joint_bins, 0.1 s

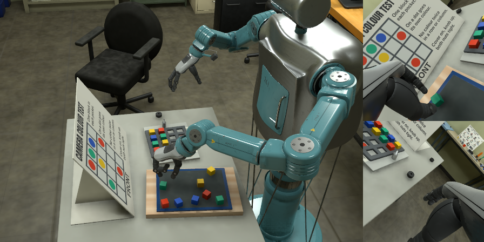R joints -3 52 11 144 44 -93 35, 353 -323 77, -11 0 -99, 99 0 -11, 96, tips 15 -12 123, 21 106 124, 4 106 125. L joints 88 46 -88 96 66 -52 29, 579 178 87, 0 0 -100, -88 47 0, 14, tips 15 -27 124, 15 -67 126, 7 -43 74. Torso joints 300. Base. Camera 837 1112 1024, -25 -76 -60, -95 30 2

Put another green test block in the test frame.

128 128 128 128 128 128 128 255 128 128 128 128 128 128 128 128 128 128 128 128 128 128 128 128 43 128 130 128 128 126 128 128 128 128 128 128 128 128
